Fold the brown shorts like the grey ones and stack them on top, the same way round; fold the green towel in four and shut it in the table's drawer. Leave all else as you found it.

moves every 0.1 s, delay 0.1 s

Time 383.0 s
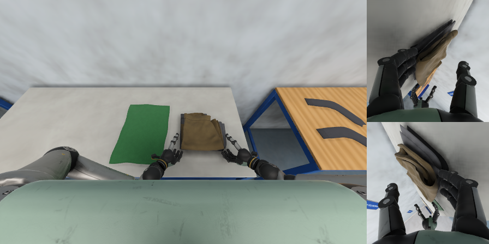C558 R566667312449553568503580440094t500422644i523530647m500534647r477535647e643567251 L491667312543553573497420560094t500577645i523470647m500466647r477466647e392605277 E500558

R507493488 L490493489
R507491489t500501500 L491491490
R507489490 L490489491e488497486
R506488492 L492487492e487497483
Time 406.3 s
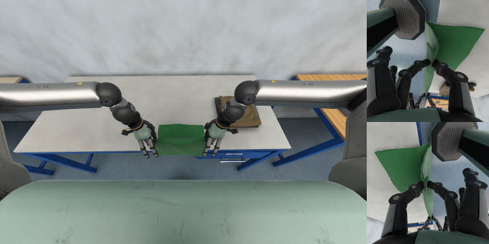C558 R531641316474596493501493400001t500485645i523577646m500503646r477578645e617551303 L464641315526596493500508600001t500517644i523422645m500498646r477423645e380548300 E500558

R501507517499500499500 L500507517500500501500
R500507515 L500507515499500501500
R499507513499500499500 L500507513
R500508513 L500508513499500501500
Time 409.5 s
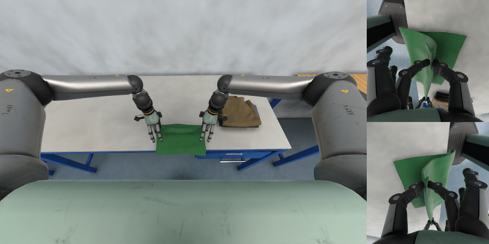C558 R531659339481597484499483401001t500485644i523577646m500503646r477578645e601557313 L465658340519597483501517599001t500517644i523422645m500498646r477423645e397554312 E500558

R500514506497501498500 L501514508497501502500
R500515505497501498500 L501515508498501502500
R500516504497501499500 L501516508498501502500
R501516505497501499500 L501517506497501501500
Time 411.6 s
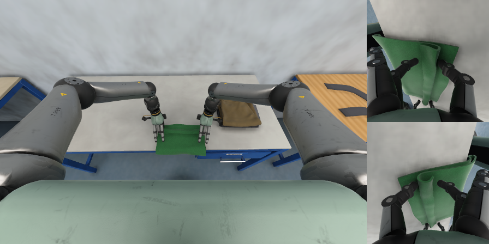C558 R532678347485596477496476403054t500464645i523596635m500535647r477599633e585568317 L465678349513596476504524597054t500537645i523405635m500465647r477403634e417565319 E500558

R500499504503500500500t500497500i500506495r500504496 L500499504504499500500i500495496
R500499504503500500500i500506495 L500500504504500500500r500498498
R501500505504500500500 L500500505503500500500i500496496
R501500506504500500500 L500500505503500500500i500497497
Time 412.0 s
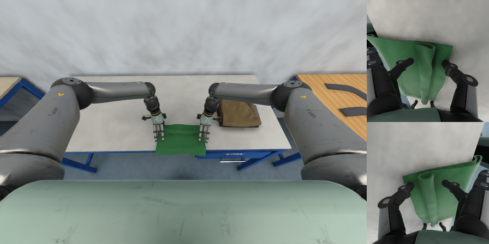C558 R532678349485597482496481402059t500461645i523602630m500538647r477599632e586567317 L465679351513597481503519598059t500539645i523400632m500462646r477399631e416565319 E500558

R500500506503500500500r500503498 L501500506503500499500i500497497r500498498
R500500506503500500500 L500500506503500499500r500497497
R500500506503500500500r500504496e496497502 L500500507503500500500
R501500508504500499500r500502498 L500500509504500500500
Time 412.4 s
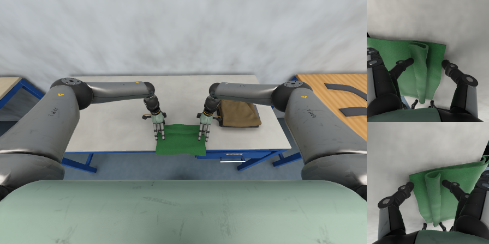C558 R532679352485598486496485401059t500461645i523602629m500538647r477601631e586567317 L466679354514598485503515599059t500539645i523401632m500462646r477400631e416565319 E500558

R501500511505500500500 L501500511505500500500
R501501513504500500500 L500500513505500500500i500496496
R500501515504500500500 L500500514504500500500
R500500515505500500500 L500501515504500500500
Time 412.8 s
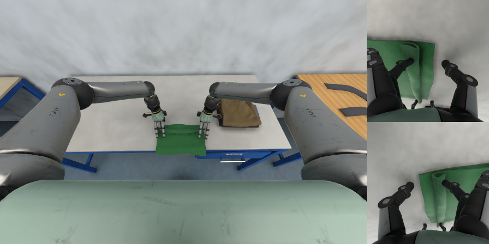C558 R532680359486599493496492400060t500461645i523603629m500538647r477603629e585566318 L466679361514599492504508600059t500539645i523400632m500462646r477400631e417565319 E500558

R501500515505500500500 L501500515504500500500
R501499516 L501499515503500500500
R501498516502500500500 L501498516503500500500
R500497516502500499500 L501498515
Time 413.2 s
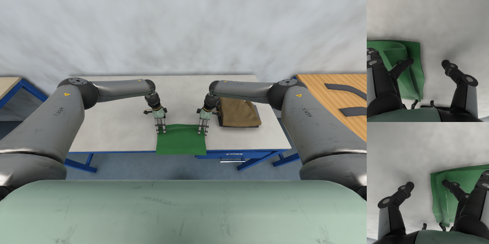C558 R532680366486599497496497400060t500461645i523603629m500538647r477603629e582567319 L466680369514599496504503600059t500539645i523401632m500462646r477400631e421566320 E500558

R500497515502500499500 L500498515502500500500
R500497512502500500500 L500497513502500500500
R501496510502500501500 L500496510502500500500
R501492508503500501500 L500492508503500499500
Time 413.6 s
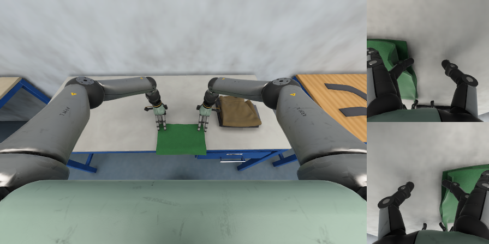C558 R533679372486599500496499400060t500461645i523603629m500538647r477603629e578566319 L466679375514599499504501600059t500539645i523401632m500462646r477400631e425566321 E500558

R501488506503500501500 L500488506503500498500
R501484504503500501500 L500483505503500498500e495489502
R500479504503500501500 L499479504503500499500
R500475502503500501500 L500475502503500499500
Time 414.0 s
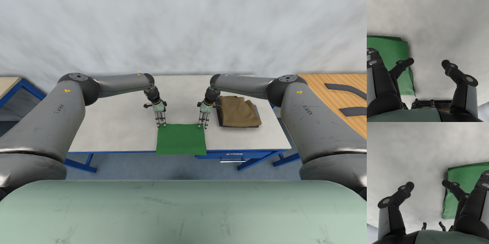C558 R533672375484599504496504400060t500461645i523603629m500538647r477603629e582562319 L466672378516599503504496600059t500539645i523401632m500462646r477400631e421561321 E500558

R501475501503500501500 L500475501503500499500
R500484500 L500483500502500499500
hold
R499499499
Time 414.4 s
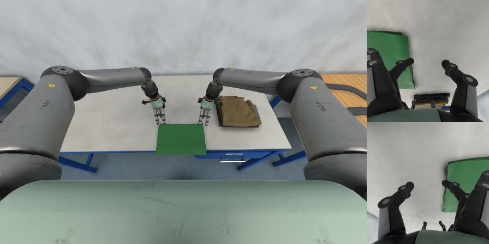C558 R533665376483598507496506400060t500461645i523603629m500538647r477603629e586559319 L466665379517598506504493600059t500539645i523401632m500462646r477400631e416557321 E500558

hold
R500499498t500502500m500498500 L500499498t500498500i500497497m500502500r500498498
R496498492500503501500t500505500m500495500 L500499496500503500500t500499500m500501500
R492498487501507501500t500508499i500499501m500488498r500498502 L499499495500506501500t500492499i500498498m500512498r500499499
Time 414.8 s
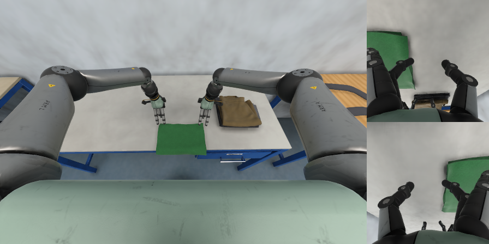C558 R532665375483598507494506400057t500462645i523603629m500537647r477603629e587559318 L466665378518598505506494600058t500539645i523401632m500463646r477400632e416556320 E500558

R490499484501508501500t500501500i500500499m500499500r500500501 L498499493501508502500t500499500i500496497m500501500r500497497
R488499482500509501500t500502500m500496500 L499499493501509502500t500498500m500503500r500497497
R487499480500510501500t500499500m500503500 L498499493501510502500t500499500m500498501r500496496
R486499479501511500500i500504496m500501500 L498499492501511502500t500499500
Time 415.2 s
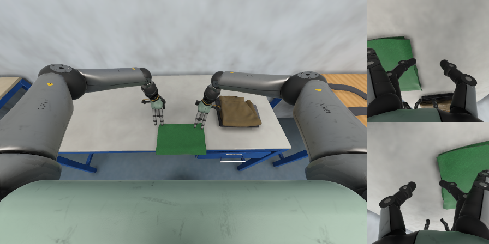C558 R527665368483598510480507402049t500465645i523599632m500532647r477602630e590560317 L466665376515599504519493598051t500536645i523398630m500467646r477401632e416555320 E500558

R484499479501511501500i500504496r500501499 L498499492501511502500
R483499478500512501500i500504496e497504500 L499499492501512502500
R482499477500513501500i500504496 L499499491501513502500
R481499476501513501500i500504496 L498500491501514502500
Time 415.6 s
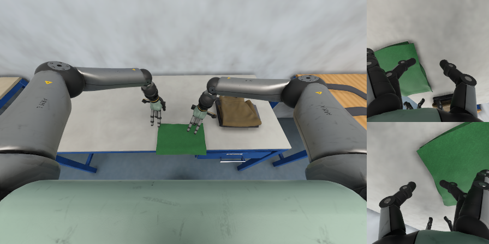C558 R519665359484598514462507408050t500465645i523599632m500533647r477601631e591563317 L465666373513599503537492592051t500535645i523397629m500467646r477401632e416553321 E500558

R480499476501514501500i500504496r500502498 L498500491501514503500
R479499477500515501500 L499499491501515503500
R478500477500515502500 L499499491501515503500
R478499477501515502500 L499500491501515503500
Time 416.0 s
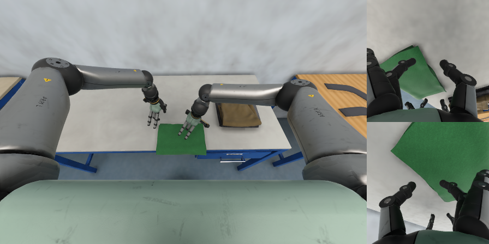C558 R510665349486597518442506419050t500465645i523599632m500533647r477601631e587567317 L464666369509600502557493582051t500535645i523397629m500467646r477401632e416551321 E500558

R477499477501516501500i500504496 L499500491502516503500
R477499479501516501500 L500499491502516503500
R477499480500516501500 L499499492501516503500
R476500480500516501500i500504496 L500500492501516503500
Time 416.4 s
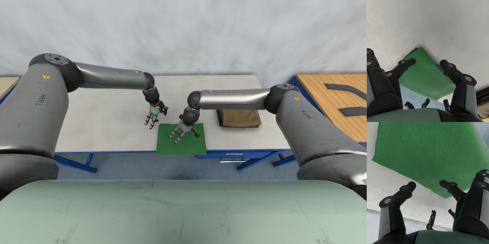C558 R500665340489597522424506435050t500465645i523599633m500533647r477601631e578572318 L464666366505600502576494565051t500535645i523397629m500467646r477401632e418548322 E500558

R477500483501516501500 L500501492502515502500e499502499
R476501483502515501500e470506502 L500501492502514501500e496504500
R476502484502513501500i500504496e467499503 L499502493502513501500
R476503484502512501500e464496503 L500503493502513501500
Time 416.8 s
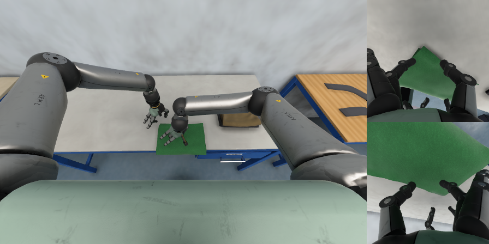C558 R489666333492596525411505454050t500465645i523598633m500533647r477601631e565574319 L463667363504600504588495546051t500535645i523397629m500467646r477401632e416548321 E500558

R478505486502512500500e463495502 L501505494502512501500
R479506487501512500500e463496500 L501506494502512500500e499506498
R479507487501512501500i500504496e464495498 L501506494502512500500e495511497
R480507488501511501500e466497496 L500506494502511501500e494514496
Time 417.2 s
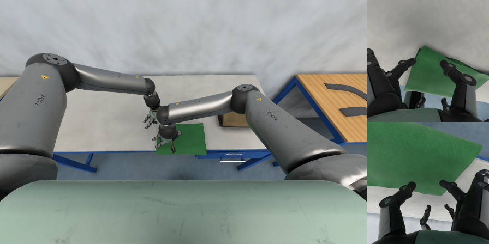C558 R480668327497596528404506471050t500465645i523598633m500533647r477601631e549572319 L464670361504600506596494529051t500535645i523397629m500467646r477401632e415549321 E500558

R480507490501511500500e468502493 L500507494502510501500e495514497
R482508491501510500500 L501507495502510500500e497509498
R483508491502509501500i500506494 L502506496502509500500
R484508492502509501500 L502506496502509501500
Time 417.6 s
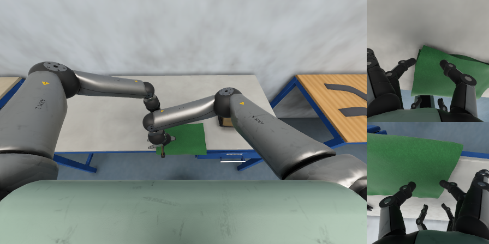C558 R472672324501595530401506487050t500465645i523598633m500533647r477601631e536575316 L464673359505600508599494514051t500535645i523397629m500467646r477401632e413553320 E500558

R486507494501508501500 L501506496502508501500
R487506494501507500500i500504496 L501506496502507500500e499508499
R488505495501506500500 L501505497501507500500e496510497
R489505496501506500500 L500504497501506501500e498509498
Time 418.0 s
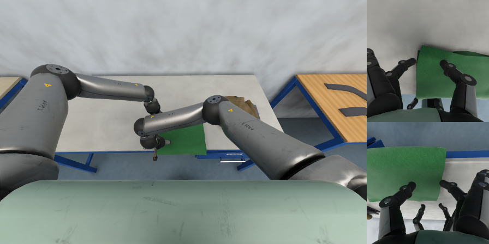C558 R465676322505595531400506498050t500465645i523599633m500533647r477601631e528578311 L464676358505599510600495502051t500535645i523397629m500467646r477401632e413556319 E500558

R495503498
R499500498
R502499499500500501500i500504496
hold
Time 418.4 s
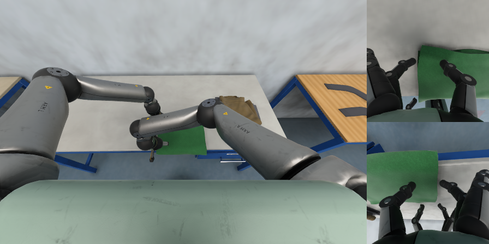C558 R464676321506595531400505501050t500465645i523598633m500533647r477601631e526579310 L464676358505599510600495499051t500535645i523397629m500467646r477401632e413557319 E500558

R501499499
L501499499
Ri500504496
hold
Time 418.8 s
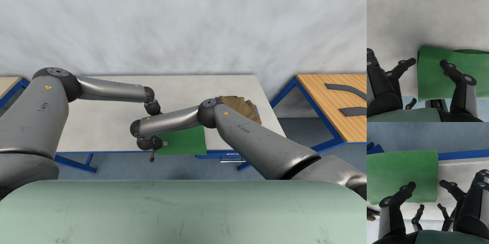C558 R463676321505595531400505501050t500465645i523598633m500533647r477601631e526579310 L464676358505599510600495499051t500535645i523397629m500467646r477401632e413557319 E500558

L502499499
hold
Ri500504496
hold
Ri500506494
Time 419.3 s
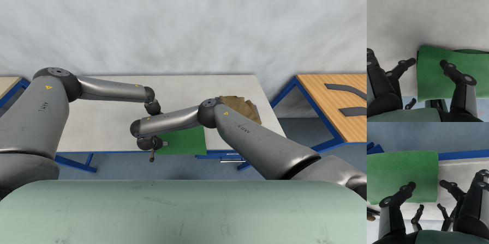C558 R463676321505595531400505501050t500465645i523598633m500533647r477601631e526579310 L464676358505599510600495499051t500535645i523397629m500467646r477401632e413557319 E500558

R501500499 L500500499
R500503499 L499502499
R500505499i500504496 L499504499500501499500
R500505499 L499504500
R500504500 L499504499
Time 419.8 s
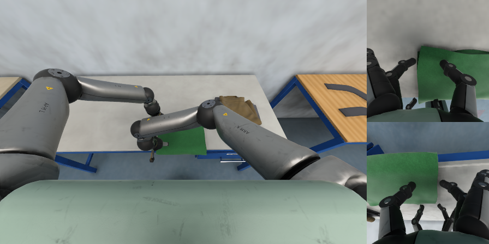C558 R463678321505595531400505501050t500465645i523599633m500533647r477601631e525580309 L463678358506599510600494499051t500535645i523397629m500467646r477401632e412558319 E500558

R500504500 L500504499
R501504499 L501504499
R501505499i500504496 L501505499
R501505499 L501505499
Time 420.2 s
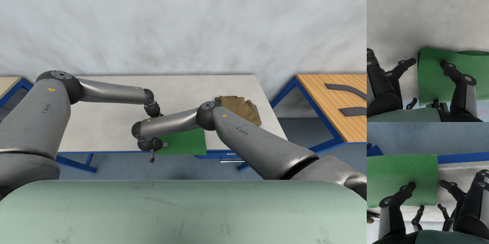C558 R463680322505595531400505501050t500465645i523598633m500533647r477601631e525580309 L463680358506599510600494498051t500535645i523397629m500467646r477401632e413559319 E500558

R501505498 L501504499
R501504498t500501500 L500504499
R501499499i500504496 L501499499
hold
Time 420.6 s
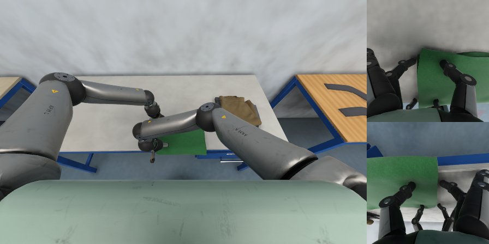C558 R463682322505595531400505501050t500465645i523598633m500533646r477601631e525581308 L463682358506599510600494498050t500535645i523397629m500467646r477401632e413560319 E500558

L500499499
hold
Ri500506494
Lt500500501
Ri500504496
R501500499t500501501i500504496
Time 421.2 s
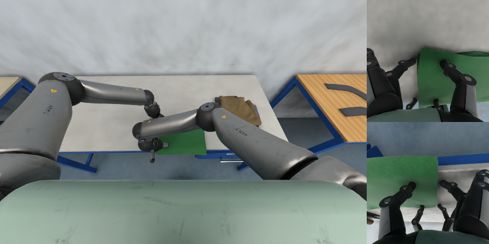C558 R463682322505595531400505501050t500465645i523599633m500533647r477601631e525581308 L463682358506599510600494498051t500535645i523397629m500467646r477401632e413560319 E500558

L501501499
R501501499i500504496
Rt500501500
hold
L500501499
Ri500504496 Lt500500499
L500501499
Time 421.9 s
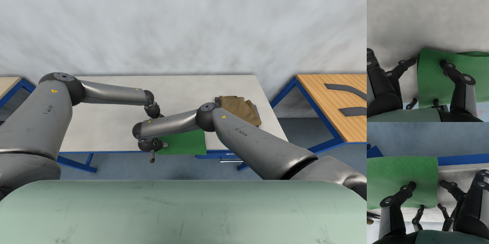C558 R463682322505595531400505501050t500465645i523598633m500533646r477601631e525581308 L463682358506599510600494498050t500535645i523397629m500467646r477401632e413560319 E500558

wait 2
Rt500502499r500502498 Lr500497497
R501501499499500502500t500505499i500505496m500496500 L501501499500500503500t500496500m500504500
R502502499500500504500t500505500m500495500 L501502499500500505500m500505500
R503501499500500504500t500505500r500502498 L502502499500500504500m500505500
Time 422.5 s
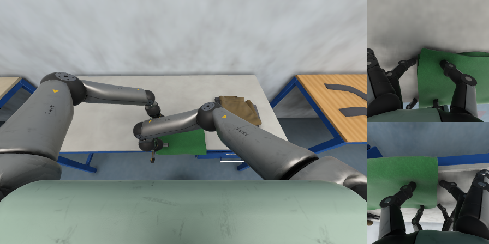C558 R463682322503595531400503501046t500467645i523600632m500530646r477601631e527582309 L464682358503599510600497498047t500534644i523397629m500469647r477401633e415560320 E500558

R503501499m500495500 L502501499t500496500m500505500
R503502499t500505500m500495500 L502502499t500496501m500505500
R504501499m500495500 L503502499t500496501m500505500
R504501499t500505500m500495500 L503501499t500496501m500505500
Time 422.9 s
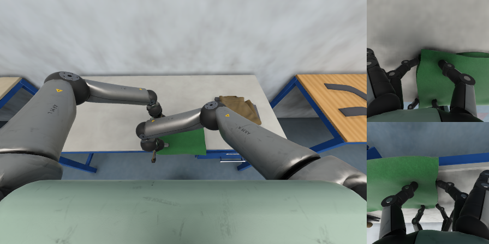C558 R464682322502595531400502501037t500471645i523602630m500525647r477600631e529582310 L465682359503599510600498498038t500530645i523397629m500475647r477401633e416560320 E500558

R505502499m500495500 L503502499t500496500m500505500
R505501499t500504500m500495500 L504502499t500495500m500505500
R505501499t500504500m500495500 L504501499m500505500
R505502500t500504501m500494500 L504501499t500496500m500505500
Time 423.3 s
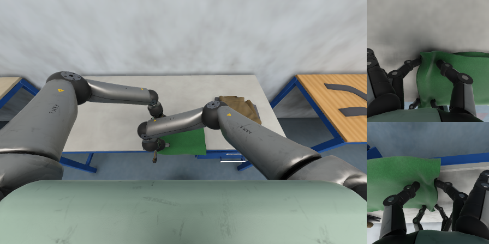C558 R465682322502595531400501501029t500475644i523602630m500522647r477600631e530582311 L466682359502599510600498498028t500526644i523397629m500480647r477401633e417561320 E500558

R505501500t500504501m500494500 L504502499t500496500m500505500
R504501499t500504501m500494500 L504502499t500496501m500505500
Rt500504500m500494499 L502501499t500497501m500505500
Rt500505500m500494499 Lt500497501m500505500
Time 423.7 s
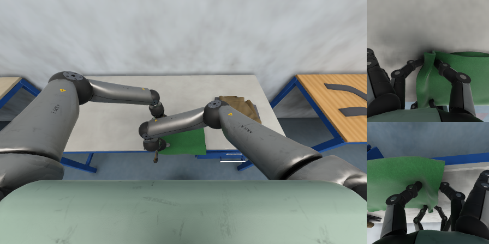C558 R467682322502595531400501501018t500480645i523602630m500516647r477600631e531582311 L467682359502599510600498498018t500521644i523397629m500485647r477401633e418561321 E500558

R501501500m500494499 Lt500496501m500505500
Rt500499500m500495500 Lt500496500m500506500
Rt500499500m500495500 Lt500495500m500506500
Rm500495500 Lt500500499m500507500
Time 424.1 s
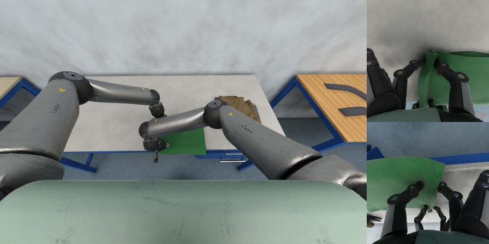C558 R466682322502595531400501501013t500481645i523602630m500511647r477600631e531582311 L467682359502599510600498498013t500519645i523397629m500489648r477401633e418561321 E500558

Rm500494499 Lm500508499
Rm500494499 Lm500509499
Rm500494499 Lm500509498
Rm500494500 Lt500492498i500502501m500515493r500497497
Rm500494500 Lt500480493i500505504m500530481r500499500
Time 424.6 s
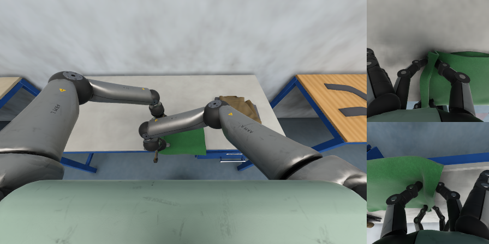C558 R466682322502595531400501501010t500479645i523602630m500507647r477600631e531582311 L467682359502599510600498498010t500521645i523397629m500494648r477401633e418561321 E500558

Rm500494499 Lt500470486i500506505m500541467r500503502
Rt500508498m500488494r500502498 Lt500470485i500506505m500540467r500505504
Rt500519493i500498502m500473483r500499501 Li500506505r500506505
Rt500529486i500495505m500461470r500496503 Li500507505m500540468r500507505
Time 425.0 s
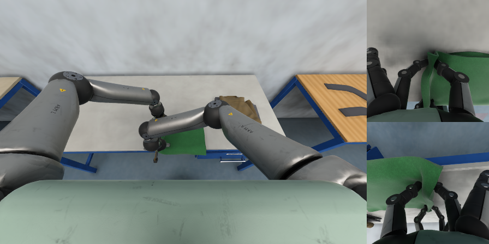C558 R466682322501595531400501501006t500479645i523602630m500504647r477600632e531581311 L467682359502599510600498498004t500518644i523404634m500496646r477404635e418561321 E500558

Rt500530484i500492507m500461468r500494505 Li500507504
Rt500529485r500493505 Li500507504
Ri500494505m500462469r500494505 Li500507504r500504503
Ri500493504r500494504 Li500507504r500505503
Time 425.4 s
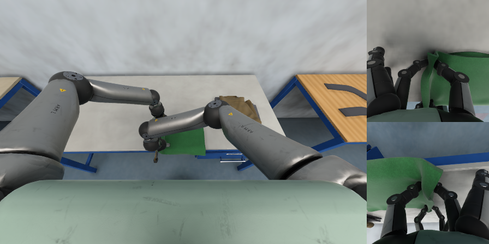C558 R466682322501595531400501501003t500481644i523594636m500502646r477593637e531581311 L467682358502599510600498499004t500518644i523412640m500496646r477411640e418561321 E500558

Ri500496503r500494504 Li500507504r500504502
R502500499 L501499499i500507504r500501500
R502497499i500501499r500496503 L501496498500500501500r500501500
R503494500 L502493498r500503502
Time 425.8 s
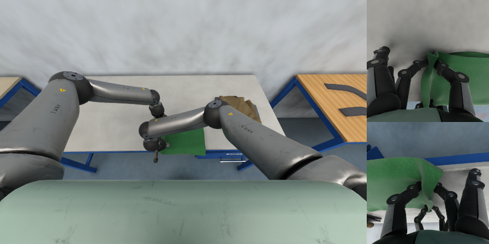C558 R467681321501595531400501501003t500481644i523588640m500502646r477587641e531581311 L467681358502599510600498499004t500518644i523420644m500496646r477415642e418560321 E500558

R504491500r500499501 L504491499r500505502
R504489499i500497501r500502499 L505489499501500501500
R505488499i500496502 L505488498r500502501
R505488499i500495503 L505488499r500503501
